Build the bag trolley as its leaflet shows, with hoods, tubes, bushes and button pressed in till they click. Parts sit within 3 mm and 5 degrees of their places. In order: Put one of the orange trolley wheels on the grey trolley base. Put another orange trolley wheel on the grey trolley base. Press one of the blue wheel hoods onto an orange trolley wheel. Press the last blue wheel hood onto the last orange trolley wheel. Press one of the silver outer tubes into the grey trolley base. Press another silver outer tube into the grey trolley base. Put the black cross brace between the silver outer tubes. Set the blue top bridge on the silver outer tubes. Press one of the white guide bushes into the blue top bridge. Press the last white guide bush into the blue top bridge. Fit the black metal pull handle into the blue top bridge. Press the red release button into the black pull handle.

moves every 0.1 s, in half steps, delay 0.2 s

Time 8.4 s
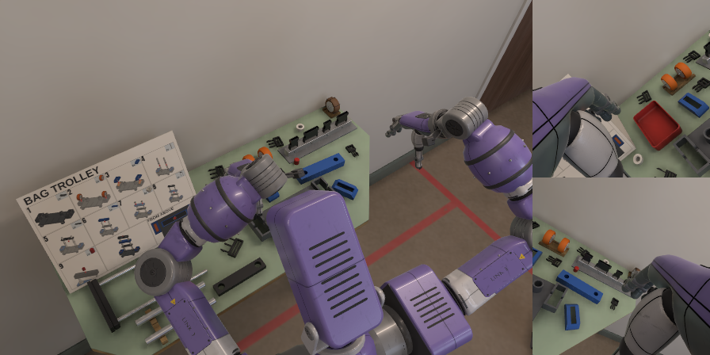C552 R595723449500600500456500590096t515488623i521606624m504606625r487607622e651711380 L497736421500600500544500410096t515512623i521394624m504394625r487393622e454727364

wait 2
Li501500500r500511501
Li502500500m501500500r500542494
Li502500500m502500500r502564467
Lr503551448
Lr502524455
Lr501503476
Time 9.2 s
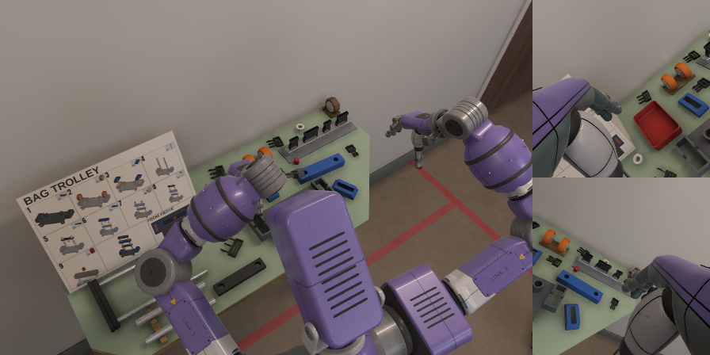C552 R595723449500600500456500590096t515488623i521606624m504606625r487607622e651711380 L497736421500600500544500410096t515512623i523395624m505394625r488437614e454727364

Lr500500492
hold
Lr500500498
Ri501500500r500489501
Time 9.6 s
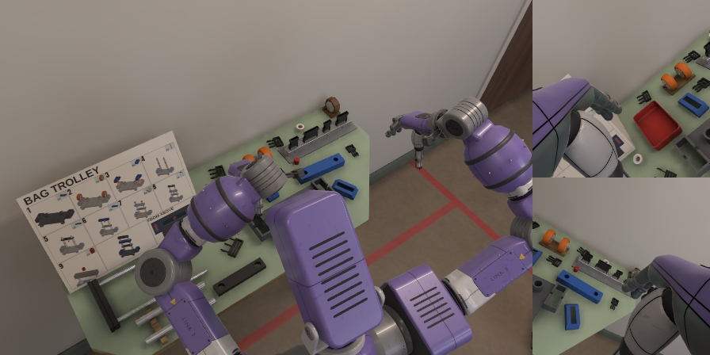C552 R595723449500600500456500590096t515488623i521606624m504606625r487607622e651711380 L497736421500600500544500410096t515512623i523394624m506394625r490460568e454727364

Ri502500500m501500500r500458494
Rm502500500r502437467
Rr503449447
Ri501500500r502477457
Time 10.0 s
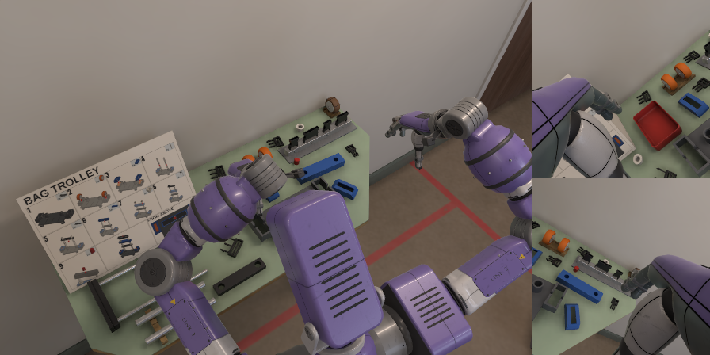C552 R595723449500600500456500590096t515488623i522605624m504606625r487591622e651711379 L497736421500600500544500410096t515512623i523394624m506394625r490460566e454727364

Rr501496479
Rr500499493
Rr500500495
B500499501
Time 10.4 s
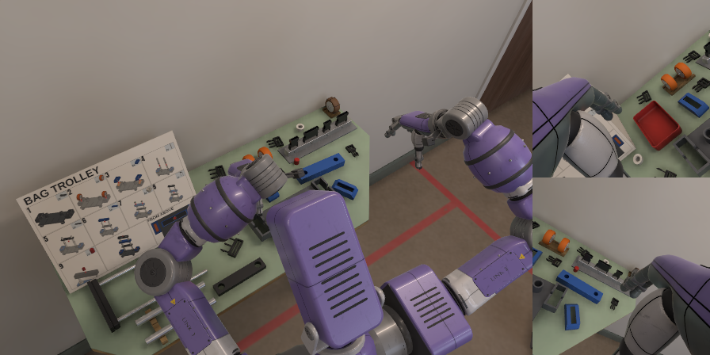C552 R595723449500600500456500590096t515488623i524605624m506606625r490540571e651711379 L497736421500600500544500410096t515512623i523394624m506394625r490460566e454727364

B500496503
B501492506
B502488509
B502484512
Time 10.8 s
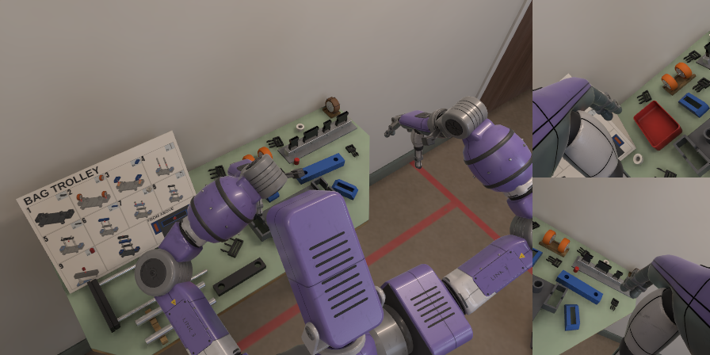C552 R595723449500600500455500589096t515488623i524605624m506606625r490540566e651711380 L497736421500600500545500411096t515512623i523394624m506394625r490460566e455727363

B503481514
B503477517
B503474519
B504471522
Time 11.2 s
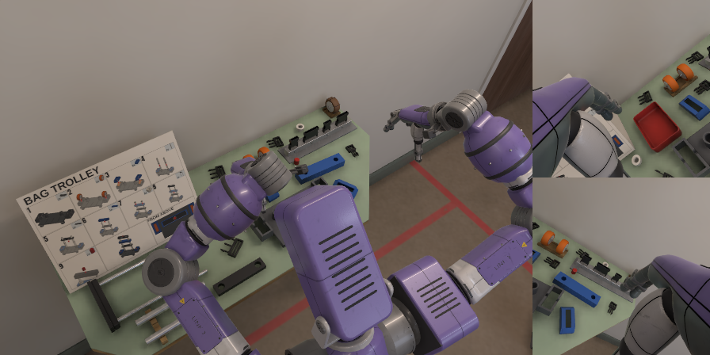C552 R595723455500600500452500588096t515488623i524605624m506606625r490540566e654711387 L499736423500600500548500412096t515512623i523394624m506394625r490460566e458727364

B505469524
B505466525
B505465526
B505464527
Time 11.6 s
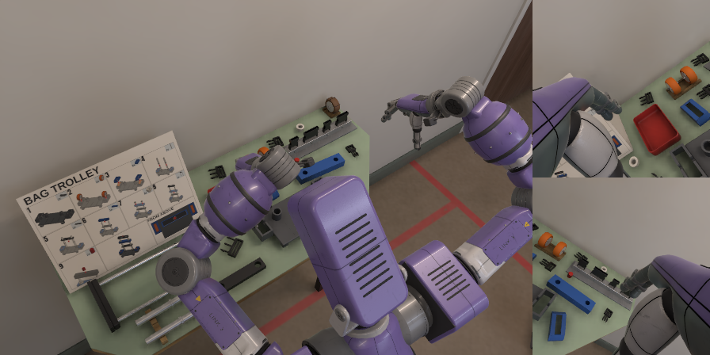C552 R596723465500600500446500584096t515488623i524605624m506606625r490540566e659711401 L502736427500600500554500416096t515512623i523394624m506394625r490460566e465727365

B505463529
B505462529
B506461529
B506462528
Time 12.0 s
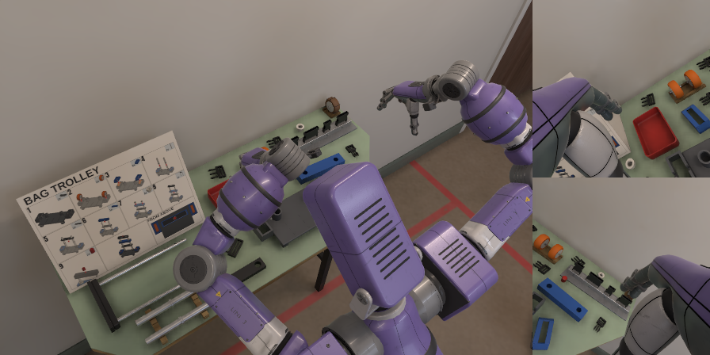C552 R595723477500600500439500579096t515488623i524605624m506606625r490540566e663711418 L505736431500600500561500421096t515512623i523394624m506394625r490460566e473727366

B505463528
B505464528
B505465526
B505467524
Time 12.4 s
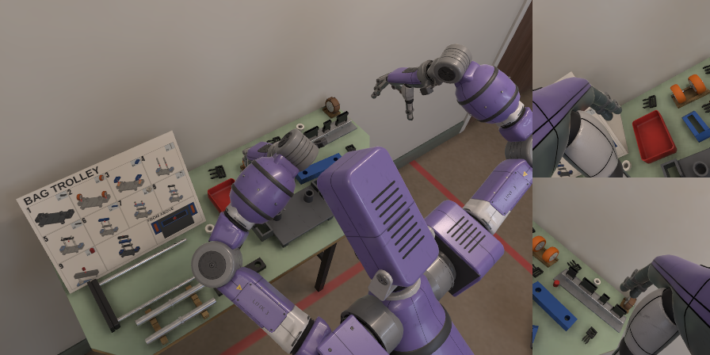C552 R594723490500600500432500574096t515488623i524605624m506606625r490540566e667711437 L508736436500600500568500426096t515512623i523394624m506394625r490460566e482727369

B504469524
B504471522
B504474519
B503477517
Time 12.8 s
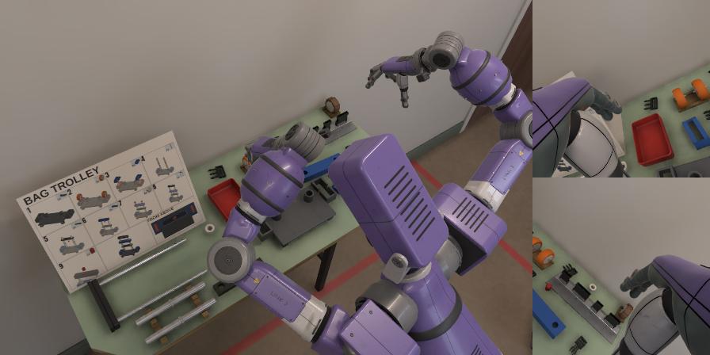C552 R592723500500600500427500568096t515488623i524605624m506606625r490540566e669711453 L510736441500600500573500432096t515512623i523394624m506394625r490460566e489727371

B502481515
B502485512
B502488509
B501492506
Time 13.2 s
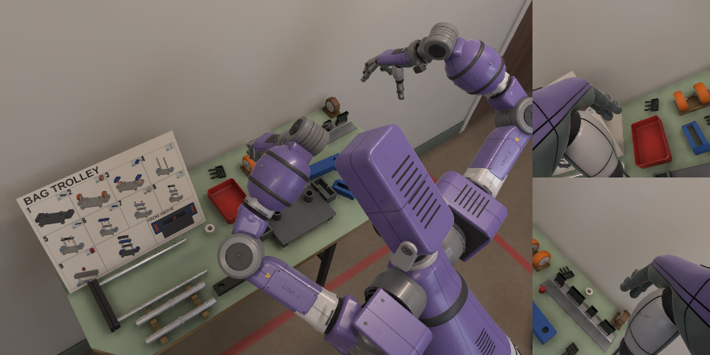C552 R590723507500600500424500565096t515488623i524605624m506606625r490540566e669711465 L511736443500600500576500435096t515512623i523394624m506394625r490460566e494727374

hold
hold
hold
hold
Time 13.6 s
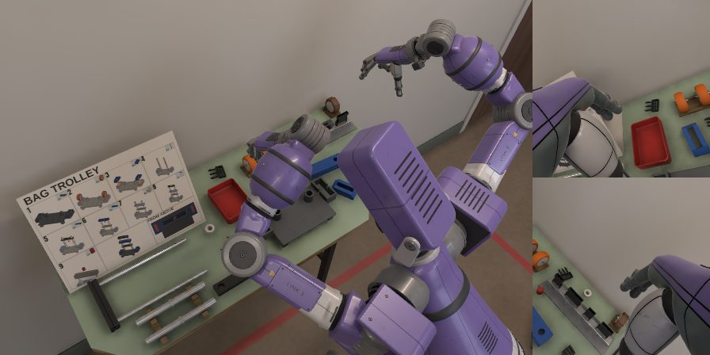C552 R590723510500600500423500564096t515488623i524605624m506606625r490540566e669711469 L512736445500600500577500436096t515512623i523394624m506394625r490460566e496727374

hold
L503494509500510506500t500497501i501506501m500503500e500488494
L504490520501522510500t500491501i501512501m500509500e503470491
L506502530501530515500t500488501i500514501m500512500e501470485
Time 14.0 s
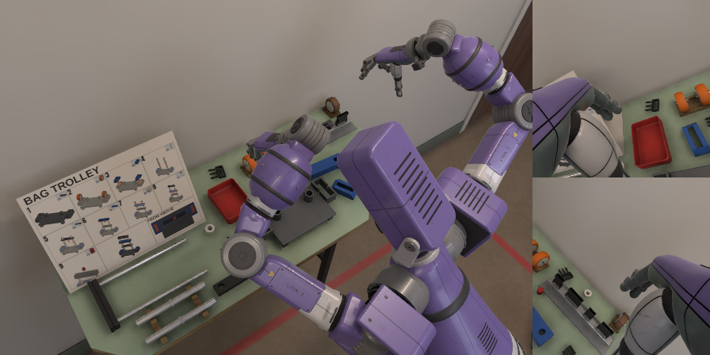C552 R589723509500600500423500564096t515488623i524605624m506606625r490540566e669711469 L512736445500600500577500436096t515512623i523395624m506394625r490460566e496727374

L506522536501534516500t500488500i500512500m500512500e500490494
L504534539501534516500t500489500i500511500m500512500e496514499
L506538538501534516500t500487500i500511500m500512500
L507538535501534516500t500486500i500512500m500512500
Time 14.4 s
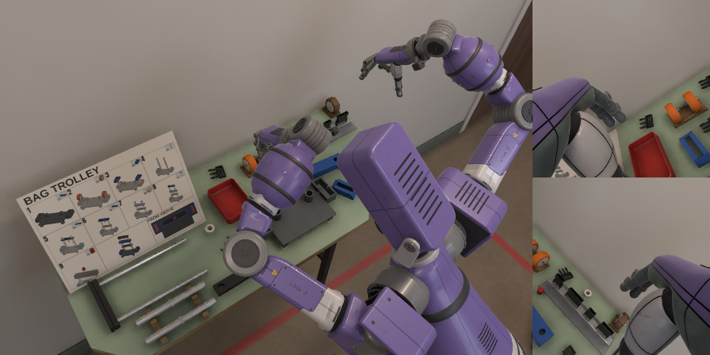C552 R590723509500600500423500564096t515488623i524605624m506606625r490540566e669711469 L513738452488599502559508420074t515499624i524411626m506407625r490460566e496723372

L507540535501536516500t500488500i500505500m500512500
Re502500499 L506540536501536516500t500497500i500505500m500505500e496538506
L504538532501534516500t500498500m500505500e495536504
L507538534501534516500t500502500i500501500m501500500
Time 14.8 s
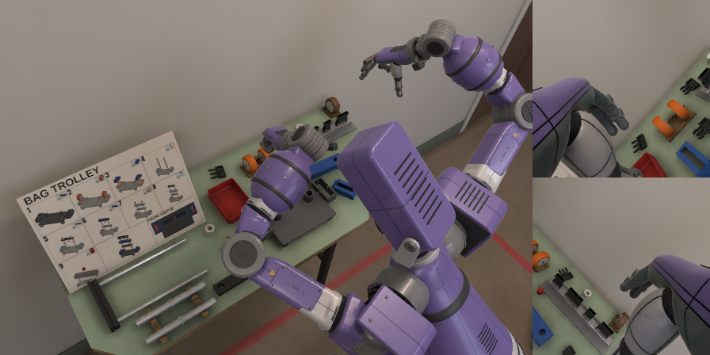C552 R589723509500600500423500564096t515488623i524605624m506606625r490540566e669711469 L514746460477597506535514407046t515484624i524423626m506422625r490460566e495728374

L509540533501534516500t500491499i500504499m500505499r500500499
L509540533501536516500t500499500i500501500m500501500r500499500
L506540532501536516500t500494499i500503499m500503499
L504538532501534515500t500501500i500499500m500499500r500500501
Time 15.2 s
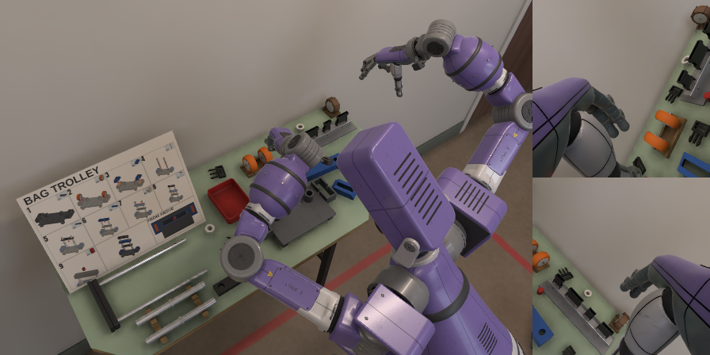C552 R589723509500600500423500564096t515488623i524605624m506606625r490540566e669711469 L515755467467593514508518402040t515481624i524426625m506426625r490460565e495735375

L507538534501534516500
L507542534501536516500
L506540532501536516500
L504538532501534516500
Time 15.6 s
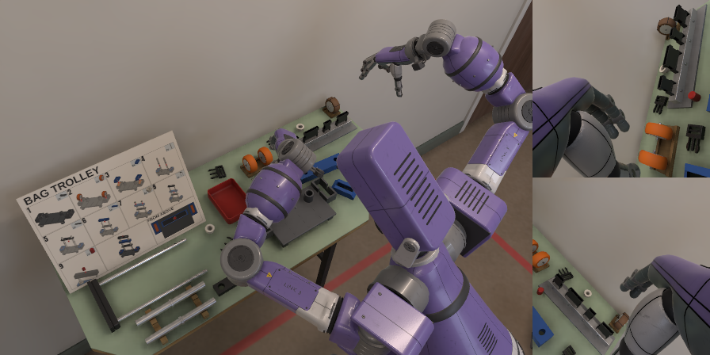C552 R589723509500600500423500564096t515488623i524605624m506606625r490540566e669711469 L516763475461589524479517404039t515480624i524426625m506426625r490460566e495741376

L507538534501534516500
L505540534501536516500e504512507
L501542534501536516500
L498540532501534516500
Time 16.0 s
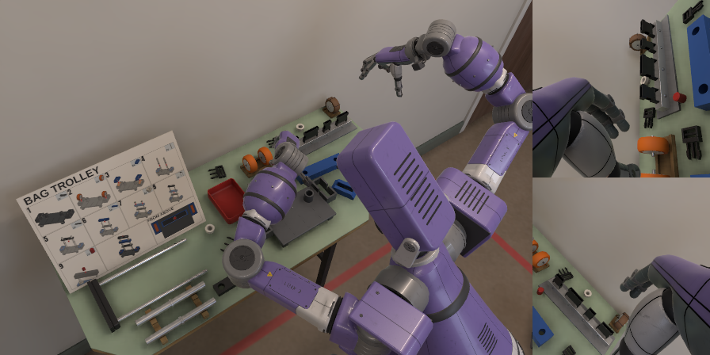C552 R589723509500600500423500564096t515488623i524605624m506606625r490540566e669711469 L517772483458584535453513413040t515480624i524426625m506425625r490460566e496746378

L498542532501534516500
L495540531501534516500
L495536529501534515500
L492526521502528512500
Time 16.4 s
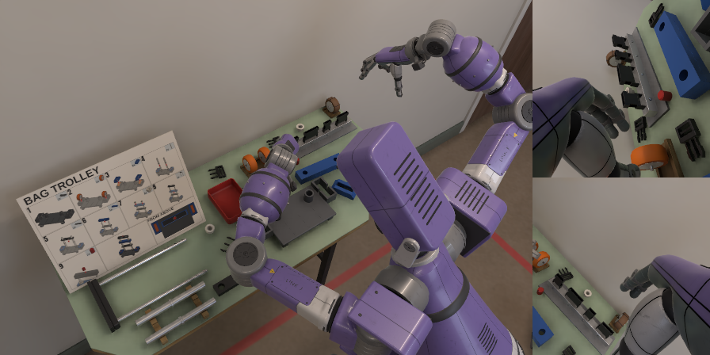C552 R589723509500600500423500564096t515488623i524605624m506606625r490540566e669711469 L517779489458579545433507426040t515480624i524426625m506425625r490460566e498749381

L492522515501520510500
L494512508502510506500
hold
hold
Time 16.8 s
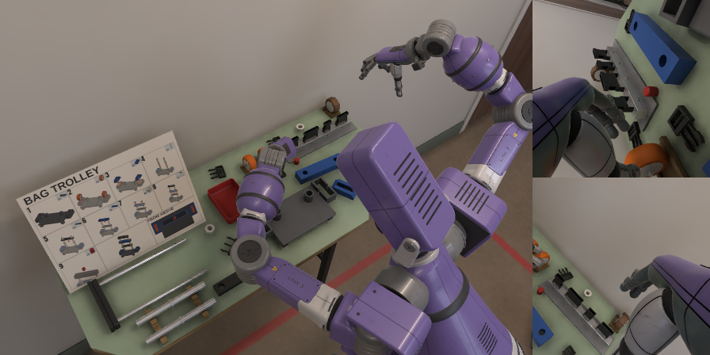C552 R589723509500600500423500564096t515488623i524605624m506606625r490540566e669711469 L516786495461574555419500442040t515480624i524426625m506425625r490460566e500752384

hold
L491514511498500501500
L482530523496502501500
L481534525
L483528520
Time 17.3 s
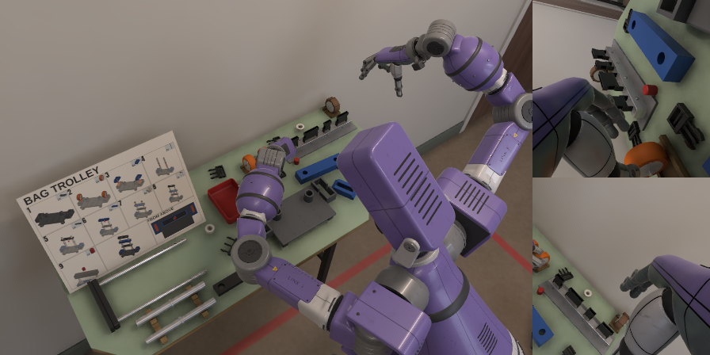C552 R589723509500600500423500564096t515488623i524605624m506606625r490540566e669711469 L515787496461574555418500442040t515480624i524426625m506425625r490460566e501753385

L491518511
hold
L498500501
hold
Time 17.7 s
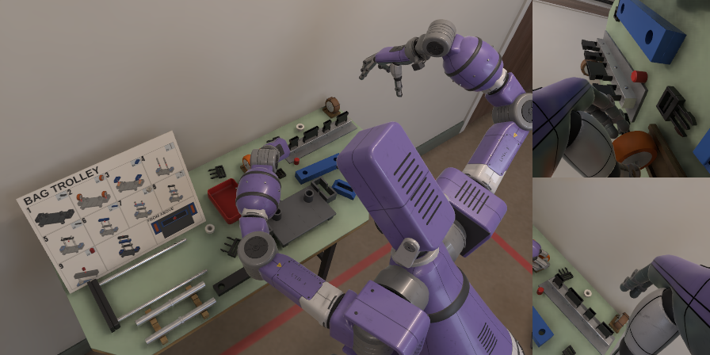C552 R589723509500600500423500564096t515488623i524605624m506606625r490540566e669711469 L512793500462575554418499443040t515480624i524426625m506425625r490460566e505756389

Lt500498500i500502500m500502500
Lt500492500i500507500m500507500
Lt500489500i500511500m500511500
Lt500490500i500511500m500511500
Lt500490500i500510500m500510500
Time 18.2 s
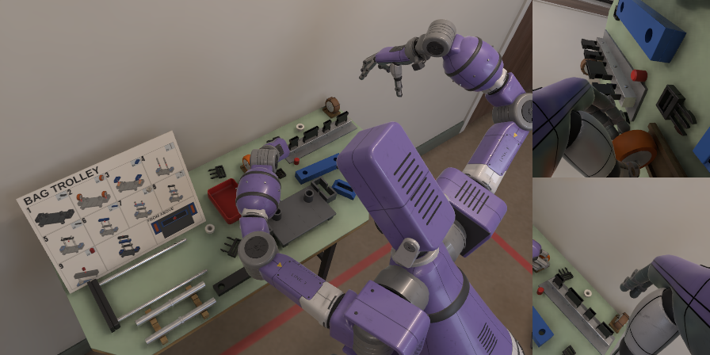C552 R589723509500600500423500564096t515488623i524605624m506606625r490540566e669711469 L512793500462575554418499443031t515476624i524430625m506430625r490460566e505756389

Lt500495498i499502499m500501499r500500499
Lt502482493i498506497m500505496r500500497
Lt503471488i498511495m499510494
Li498513495m499512494r500500497
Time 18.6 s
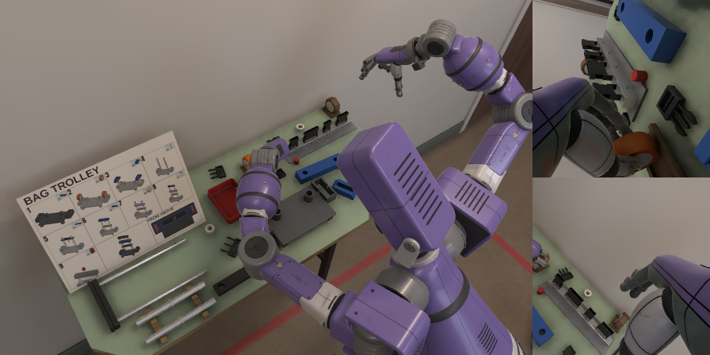C552 R590723509500600500423500564096t515488623i524605624m506606625r490540566e669711469 L512793500462575554418499443020t515472625i524437626m506436626r490460566e505756389

Li498516495m499514494r500500497
Lt503474490
Lr500500497
Lr500499497
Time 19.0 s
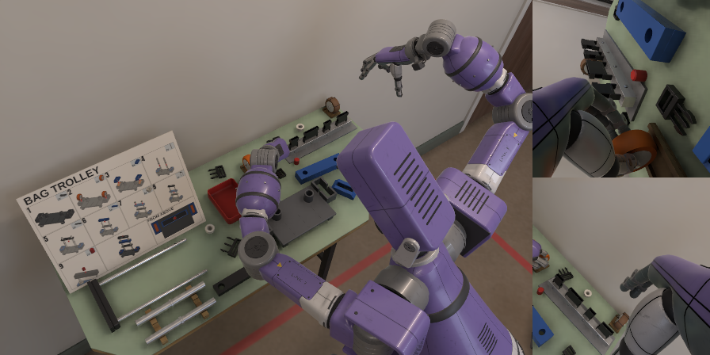C552 R589723509500600500423500564096t515488623i524605624m506606625r490540566e669711469 L512793500462575554418499443018t515469623i523436625m506436624r490460562e505756389

L502496499
L507476496497500499500m500513495r500499497
L515458489492500494500e496466499
L538452475484500489500
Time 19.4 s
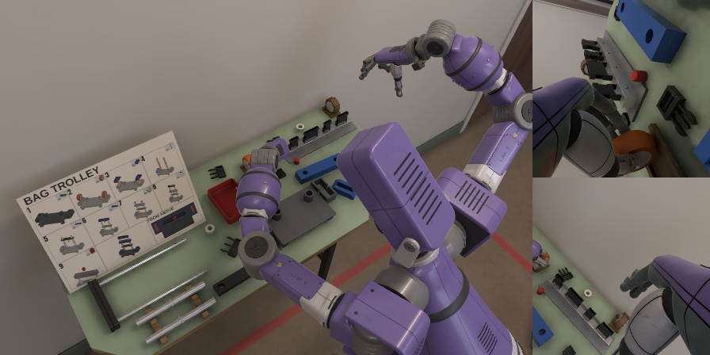C552 R589723509500600500423500564096t515488623i524605624m506606625r490540566e669711469 L512793500462575554418499443018t515469623i523436625m506436624r490459559e505756389

L562460458475500483500r500499499
L573470453470500478500
L573476453470500478500
L575476454470500478500e504472507
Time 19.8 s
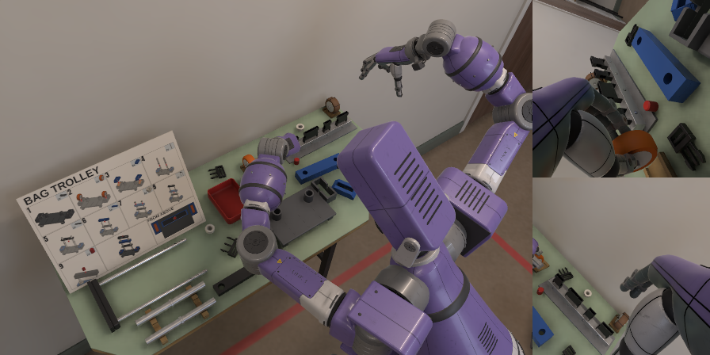C552 R589723509500600500423500564096t515488623i524605624m506606625r490540566e669710469 L522784493469585543418499443018t515469623i523436625m506436625r490458556e504749389

L573476453470500478500e507476508
L575476452469500477500e507480508
L577476452469502477500e510484511
L573482453470502478500e510488511
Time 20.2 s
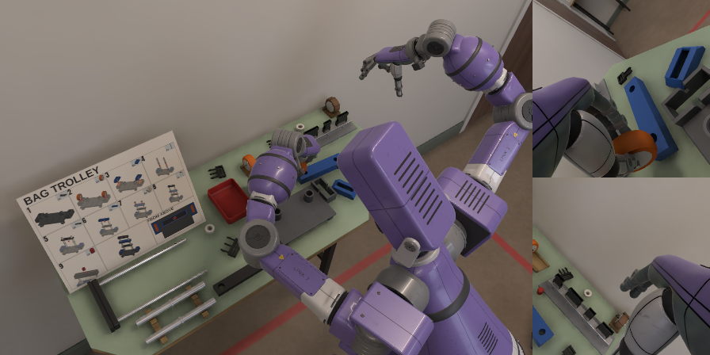C552 R589723509500600500423500564096t515488623i524605624m506606625r490540566e669710469 L538779482484596523418500443018t515469623i523436625m506436625r490458556e504744390

L564488458472500480500
L542514469480500485500
L520532485492500494500
L507526496
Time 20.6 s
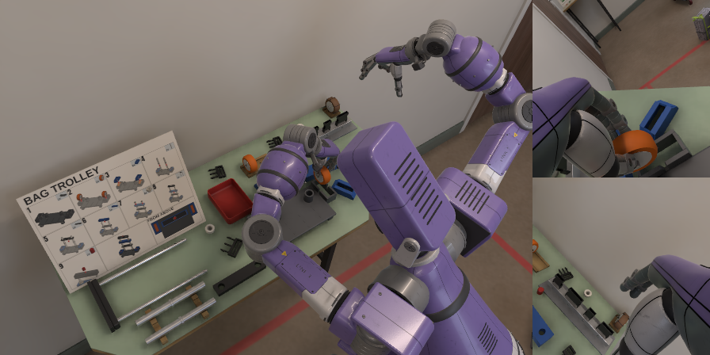C552 R590723509500600500423500564096t515488623i524605624m506606625r490540566e669711469 L552776472497600504417500444018t515469623i523436625m506436625r490458556e506741392

L502508499
hold
hold
L498508501499500498500
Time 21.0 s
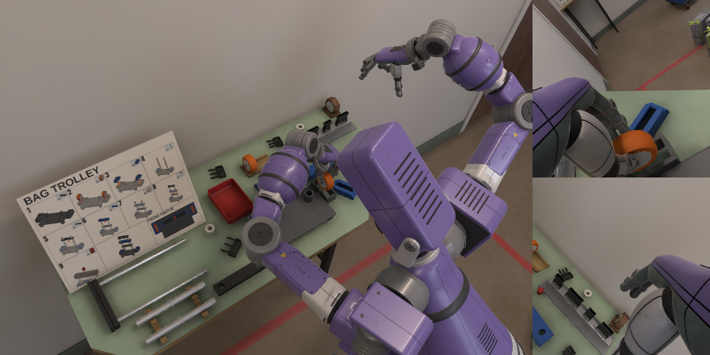C552 R589723509500600500423500564096t515488623i524605624m506606625r490540566e669711469 L555780470500600501417500444018t515469623i523436625m506436625r490458556e506744392

L498516501501500496500
L500524500
L500530500
L500534500
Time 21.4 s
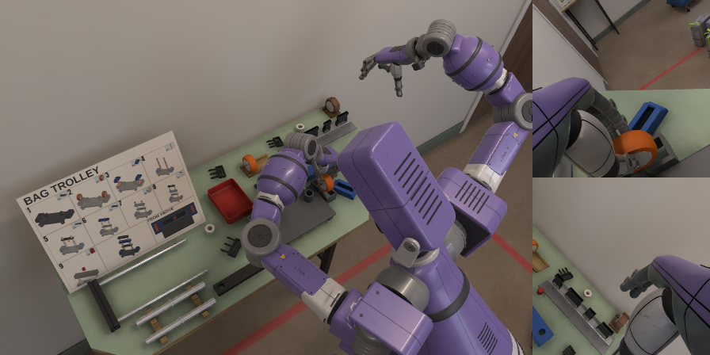C552 R589723509500600500423500564096t515488623i524605624m506606625r490540566e669711469 L555783470502600501418502443018t515469623i523436625m506436625r490458556e506746391

L500530500
L500524500
L498518501
L498510501
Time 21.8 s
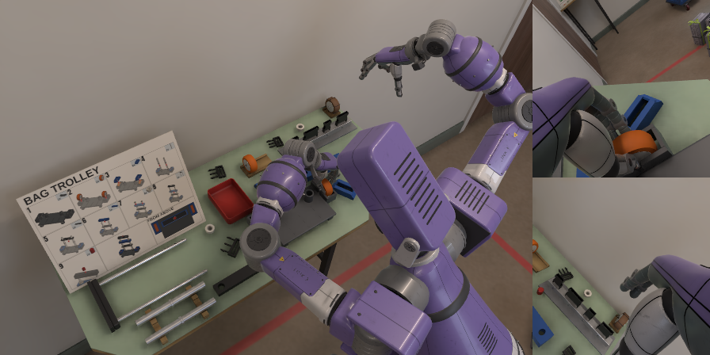C552 R589723509500600500423500564096t515488623i524605624m506606625r490540566e669711469 L555790470502600501417502444018t515469623i523436625m506436625r490458556e506750391

hold
hold
Lt501486496i499507498m500507498
L500498500t499500500i500501500m500501500
L500496500t500501500i500499500m500499500
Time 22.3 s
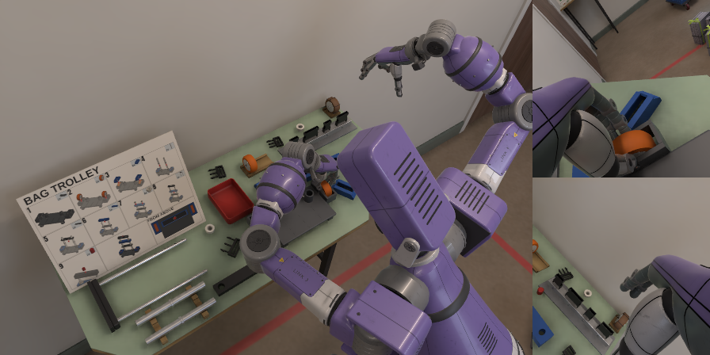C552 R589723509500600500423500564096t515488623i524605624m506606625r490540566e669711469 L555791470502600501417502444018t515469623i523436625m506436625r490458556e506751391

L502492499t500501500i500498500m500498500
L500480500t500501500i500498500m500498500
L499464498t500502500i500497500m500497500e498474501
L499446496t500507500i500494500m500494500r500501504e498464501
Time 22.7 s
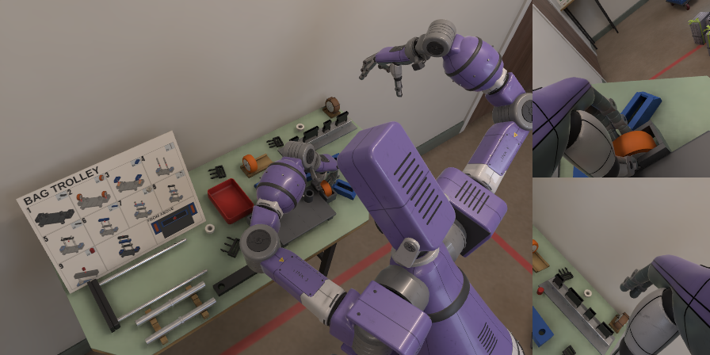C552 R589723509500600500423500564096t515488623i524605624m506606625r490540566e669711469 L555791470502600501417502444022t515472624i524434625m506434625r490458556e506751391

L499438496r500502506e501466502
L499442498i500496500m500496500r500502506e500466500
L500454500r500501505e504474505
L500476500r500500504
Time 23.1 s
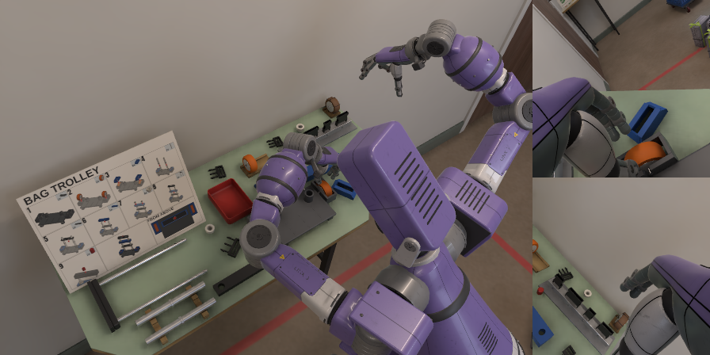C552 R589723509500600500423500564096t515488623i524605624m506606625r490540566e669710469 L554780470502600501418502443033t515477624i524429625m506429625r490459560e505745391

L500492500
hold
Lr500500501
R500498500 L500498500
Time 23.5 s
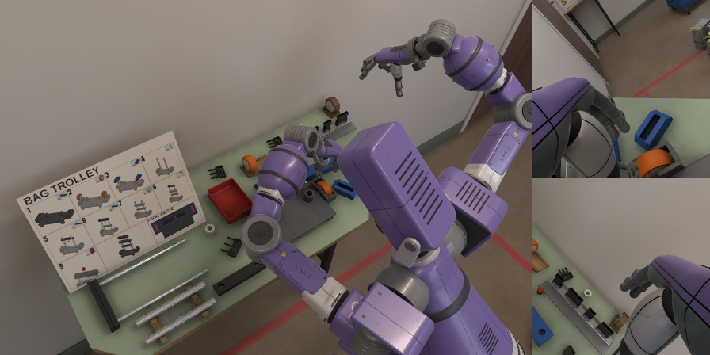C552 R589723509500600500423500564096t515488623i524605624m506606625r490540566e669710469 L554774470502600501417502444036t515479624i524427625m506427625r490460565e506741391

R502490499e500494500 L501490502e506512506
R502476499e501478497 L501476504e514518510
R502462499e503462495 L501464502501500502500e518508511
R499450498e500450494 L500450500e520496510
R499444498501500502500e497448492 L500446500e520486510
